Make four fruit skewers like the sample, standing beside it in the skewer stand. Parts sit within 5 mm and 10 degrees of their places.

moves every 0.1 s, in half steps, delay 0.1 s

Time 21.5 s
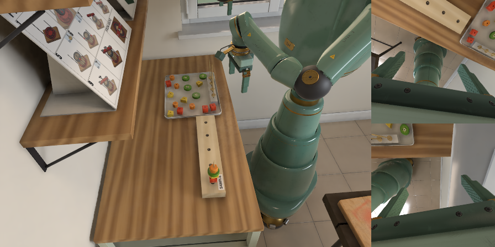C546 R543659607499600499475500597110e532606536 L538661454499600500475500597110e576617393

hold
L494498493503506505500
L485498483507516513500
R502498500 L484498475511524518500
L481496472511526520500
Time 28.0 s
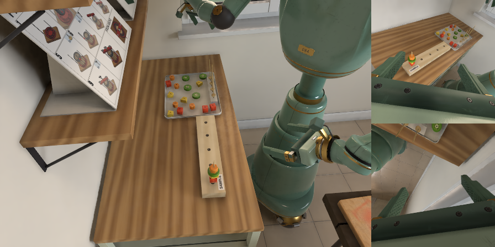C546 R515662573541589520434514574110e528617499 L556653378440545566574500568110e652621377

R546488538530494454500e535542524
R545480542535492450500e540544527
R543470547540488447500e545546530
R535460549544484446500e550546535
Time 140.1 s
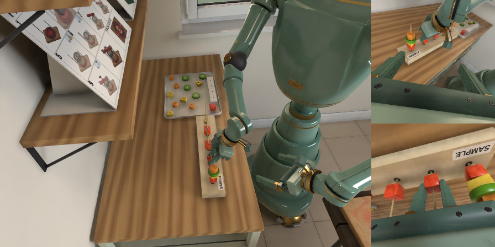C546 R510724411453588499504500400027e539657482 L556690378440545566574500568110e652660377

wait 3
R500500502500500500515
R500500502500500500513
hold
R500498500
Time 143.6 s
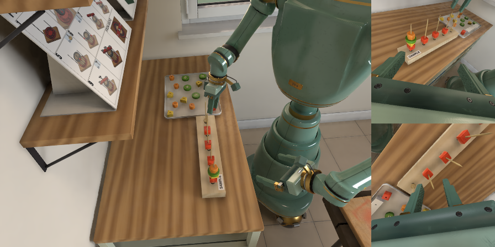C546 R515693453488598482452479415040e539672522 L555690378440545566574500568110e652660377

R502502567486522479500
R500502566485524479500
R502508565485524479500e537504567
R507512562485522481503
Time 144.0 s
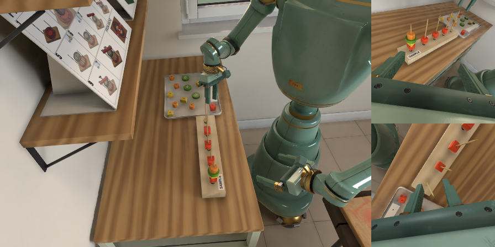C546 R515693467500596472435479427040e542672539 L556690378440545566574500568110e652660377

R509518560487522481500
R511524559487522481500e561506549
R510528557485524481497
R510530555485524479500
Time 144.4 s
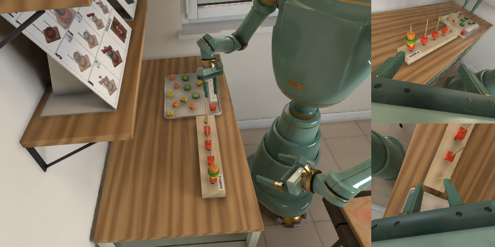C546 R517698480508592461421482442042e554673552 L556690378440545566574500568110e652660377

R511532555487522481500
R513534554487522481500e566504519
R512536549485522481500
R509540543485522481500
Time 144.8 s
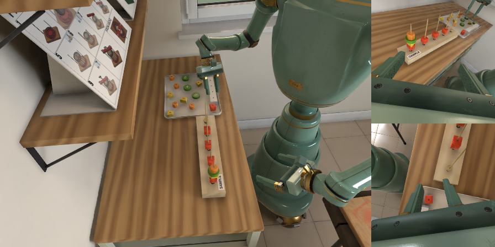C546 R519705492514585449410489458040e569674558 L556690378440545566574500568110e652660377

R506554540488518484503
R503566536491516488500e539508482
R500570527494512491497
R500566516496510493500
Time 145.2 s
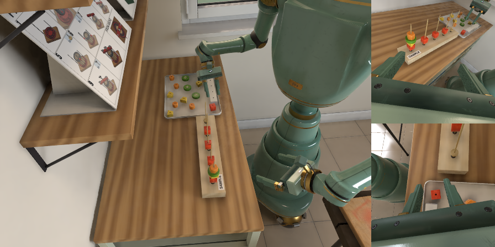C546 R520717500515578440404497471041e579675557 L556690378440545566574500568110e652660377

R499552511497506495500e508510475
R498540509497504497500
R499522504500504498500
R500506502
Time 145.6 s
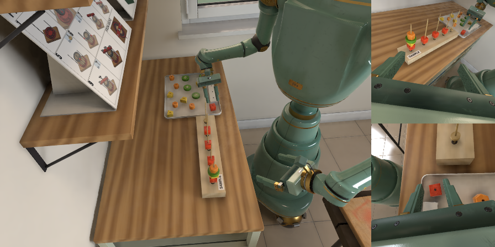C546 R520728502516576437403500475040e581677552 L556690378440545566574500568110e652660377

R500498502502500500503
hold
R500500500500500502497
hold
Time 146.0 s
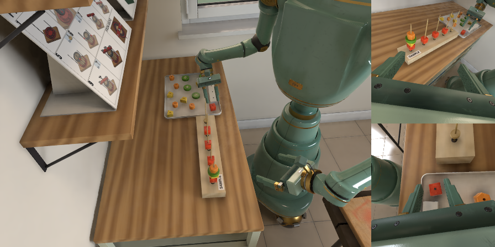C546 R520728502516576437403500476043e581677552 L556690378440545566574500568110e652660377

R500498500500500500500
R500498500500500500497
hold
hold
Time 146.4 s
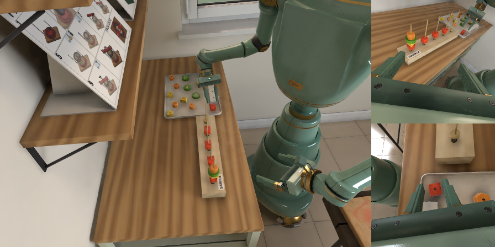C546 R520728502515576437403500476038e582677552 L556690378440545566574500568110e652660377

R500508500
R501518498
R500524498500500498500
R500526500500500498503
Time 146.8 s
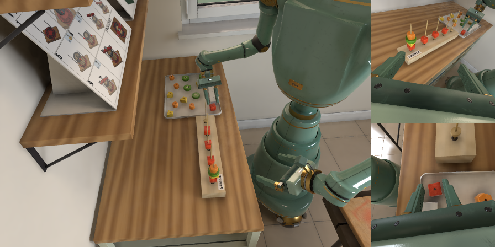C546 R520730502516576437403500476038e582678551 L556690378440545566574500568110e652660377

R500526500
R500522500500500500497
R500512500
hold
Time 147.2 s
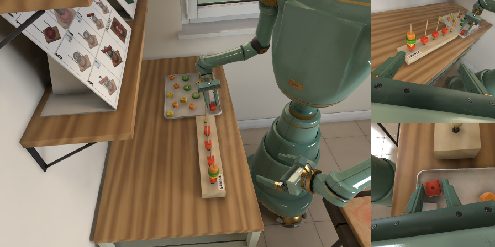C546 R520736502516576437403501476038e580678549 L556690378440545566574500568110e652660377

hold
R502500500500500502497
R500500500500500502497
R500498500500500500497
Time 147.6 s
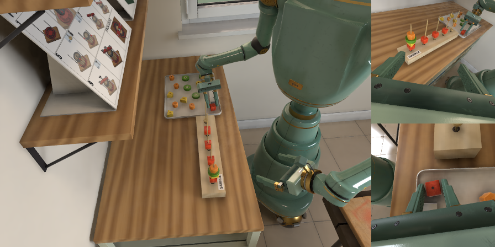C546 R520736502516576437403500476035e581678549 L556690378440545566574500568110e652660377

hold
R500500500500500500497
hold
R500500500500500500497
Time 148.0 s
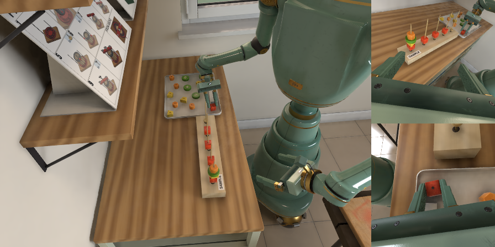C546 R520736502516576437403500476028e581678549 L556690378440545566574500568110e652660377

hold
R500498500500500500497
Re502502493
R502500501500500500497
R500500500500500500497
R500500500500500500497
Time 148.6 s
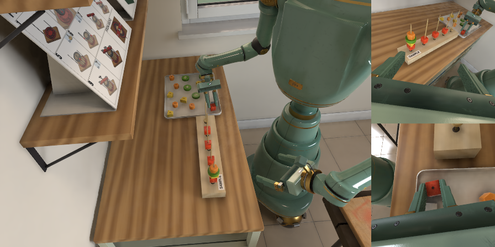C546 R520736502516576437403500476027e581679548 L556690378440545566574500568110e652660377

R500498500500500500497
R500498502500500500497
R500500502500500500497
R500500500500500500497
R500496500500500500497
R502484500500500500497
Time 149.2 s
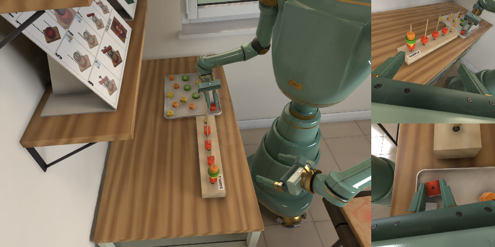C546 R520736502516576437403500476027e581679548 L556690378440545566574500568110e652660377

R502468500500500500497
R500454498500500500497
R497442495500500500497
R495434487500504500497e494494518
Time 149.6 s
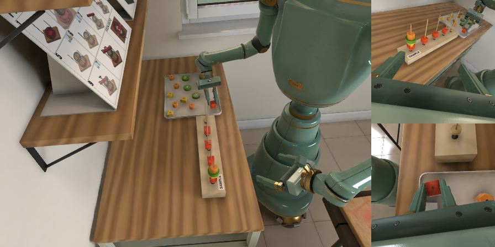C546 R520730502516576437403500476027e581678551 L556690378440545566574500568110e652660377

R492428475498506499497
R487426464498508499500
R484426461500510500500e475496506
R482426459500510500500
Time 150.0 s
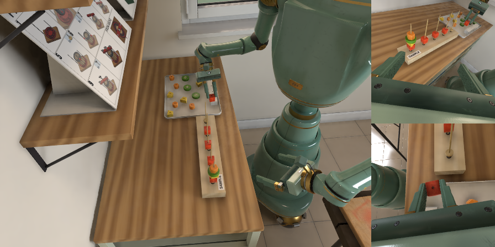C546 R518715497513576437402500480027e579676555 L556690378440545566574500568110e652660377

R481424457498510500500
R481426457498510500500e457496500
R479430458498510500500
R478444454500510498500
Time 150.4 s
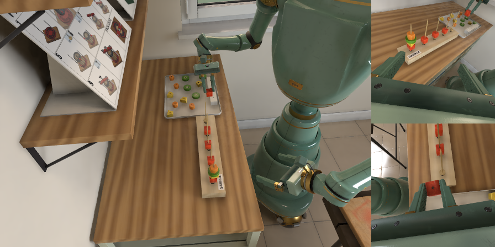C546 R514699488508576436401500488027e571675556 L556690378440545566574500568110e652660377

R479464449500510498500e460504473
R483482455498508500500
R489490464498506500500
R495494479
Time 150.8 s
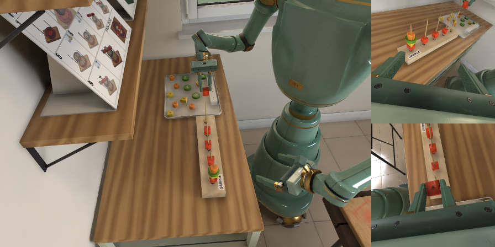C546 R509690478504576435400501495027e562676551 L556690378440545566574500568110e652660377

hold
hold
R500498500500500502497
R500498500500500502497
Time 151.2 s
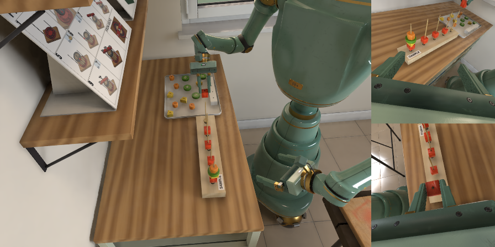C546 R509690475503576435400501496027e561676550 L556690378440545566574500568110e652660377

R502500500500500500497
R502500501500500500497
R500500502500500500497
R499500502500500500497
R499500502500500500497
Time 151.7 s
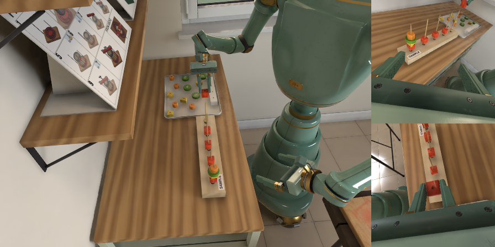C546 R509690475503576435400500496027e561676550 L556690378440545566574500568110e652660377

R500500502500500500497
R502500500500500500497
hold
R500498500
R500498498
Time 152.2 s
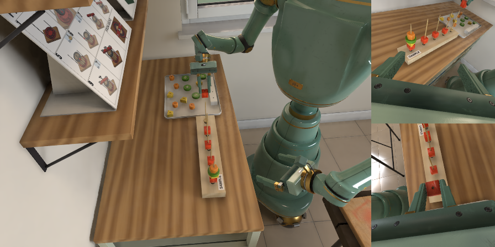C546 R509690475503576435400500496027e561676550 L556690378440545566574500568110e652660377

R501500494500500500497
R502500491
R503498489
R503498489
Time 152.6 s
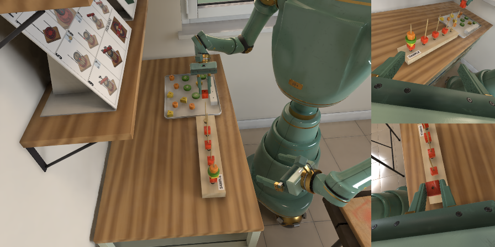C546 R509690473503576435400500496027e561676549 L556690378440545566574500568110e652660377

R501500489
R501502489
R501502489
R500502492
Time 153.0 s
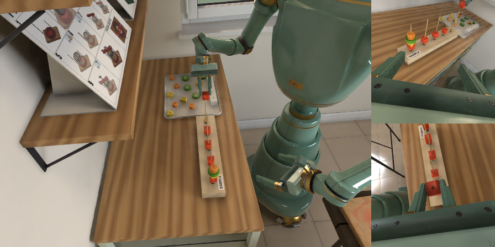C546 R509690471503576435400500496027e560677547 L556690378440545566574500568110e652660377

R501502494
R501504496
R502508500e508506492
R500508502
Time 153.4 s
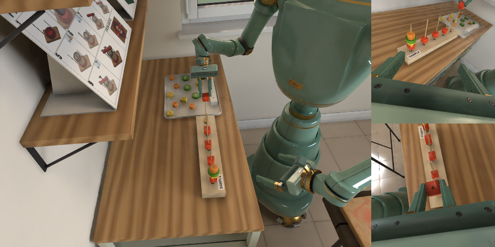C546 R509691470503576435400500496027e560677546 L556690378440545566574500568110e652660377

R500508500500500500497
R500508500500500500497
R500508500500500500497
R500508500500500500497
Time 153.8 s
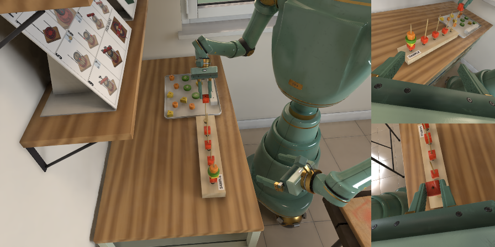C546 R509693470503576435400500496027e562678545 L556690378440545566574500568110e652660377

R500508500
R500510502500500500497
R502510501500500500497
R502510501500500500497
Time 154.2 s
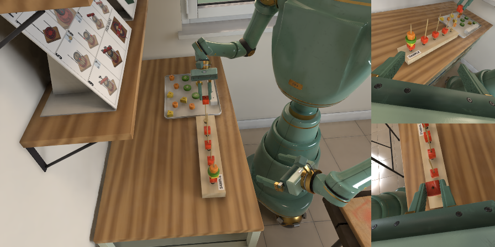C546 R509695470503576435400500496027e563678545 L556690378440545566574500568110e652660377

R502510501
R500512502500500500497
R500512502500500500497
R500512502500500500497
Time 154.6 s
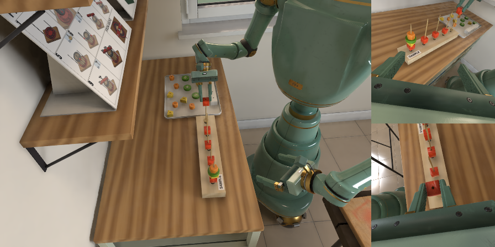C546 R509698470503576435400500496027e564679544 L556690378440545566574500568110e652660377

R501510504500502500497e510504491
R501510504
R500510502
R500512502
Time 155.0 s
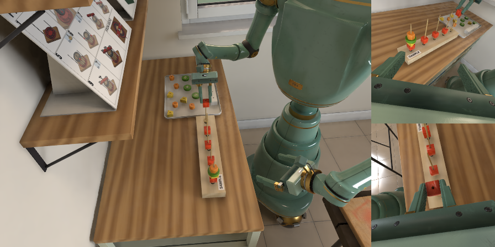C546 R509700470503576435400500497027e566679543 L556690378440545566574500568110e652660377

R500512502
R500510502500500500497
R500510502500500500497
R500510502500500500497
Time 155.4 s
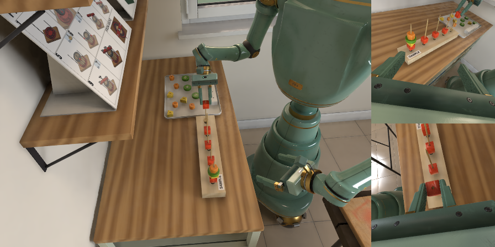C546 R509703471503576435400501497027e568679543 L556690378440545566574500568110e652660377

R500510500500500500497
R500510500500500500497
R500510500
R500510500
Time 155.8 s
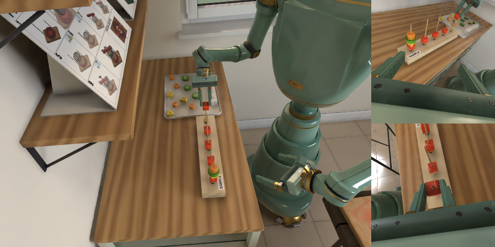C546 R509705471503576435400501496027e568680542 L556690378440545566574500568110e652660377

R500510500500500500497
R500510502
R500510502
R500512502500500502497
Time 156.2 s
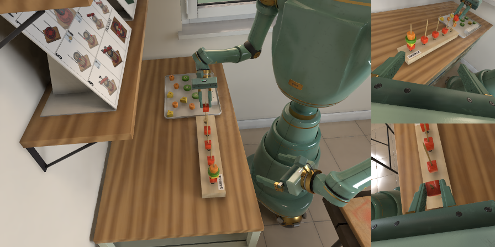C546 R509708471503576435400501496027e569680542 L556690378440545566574500568110e652660377

R500512500500500500497e508502490
R502512500
R502510500500500500497
R500510500
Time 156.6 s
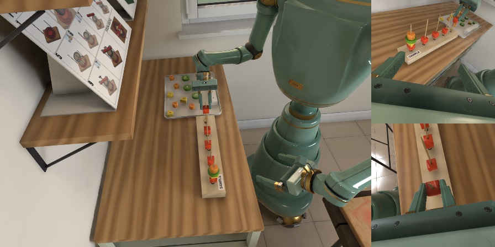C546 R509710471503576435400501496027e570680540 L556690378440545566574500568110e652660377

R500510500
R500510502
R500510502
R500510500
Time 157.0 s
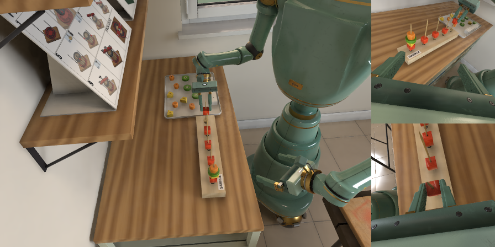C546 R509713471503576435400500496027e571680540 L556690378440545566574500568110e652660377

R500510500500500500497
R500510502
R500510502500500500497
R502510500500500500497
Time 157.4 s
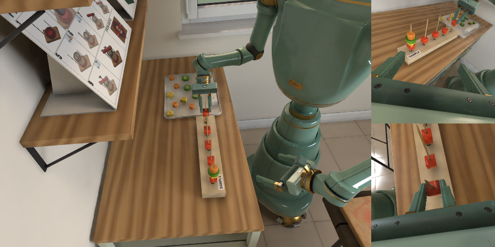C546 R509715471503576435400500496027e572681540 L556690378440545566574500568110e652660377

R502510500
R500512500
R500510500
R500510500
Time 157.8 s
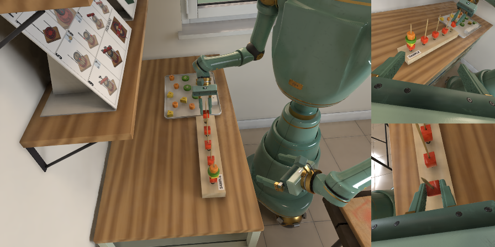C546 R509718471503576435400500496027e572681539 L556690378440545566574500568110e652660377

R500510502
R500510502e506502492
R500510500500500500497
R500510500500500500497
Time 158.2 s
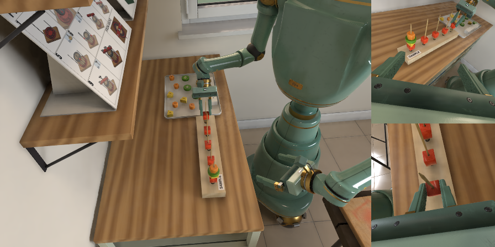C546 R509720471503576435400500496027e573681538 L556690378440545566574500568110e652660377

R502510500500500500497
R502510501
R502508500
R500506500
